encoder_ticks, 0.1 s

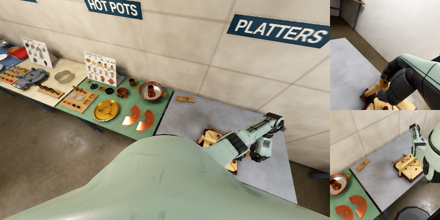R joints 64 48 41 -31 -110 121, 247 -594 1001, 0 0 -100, -98 18 0, 34, tips 19 30 149, 31 83 150, 8 83 149, -13 49 79. Torso joints 808. Base. Camera 99 -1 1775, 54 -1 -84, -1 -100 0
2776,2589,2514,1698,798,3429,34,19,30,149,31,83,150,8,83,149,-13,49,79,808,0,0,2048

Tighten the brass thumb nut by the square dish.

2775,2549,2592,1671,800,3350,34,19,30,149,31,83,149,8,83,149,-13,49,79,808,0,0,2048
